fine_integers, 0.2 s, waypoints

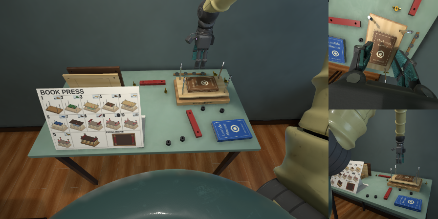R 755 -362 239, 0 1 -100, 98 -20 0, 62. Head -14 52. Camera 123 -20 722, 60 -15 -78, -25 -97 0
75546,-36249,23899,-24273,-19891,-80,6211,-2513,9021

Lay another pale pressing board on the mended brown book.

76251,-32432,24101,-24344,-19828,-83,6012,-2504,9020
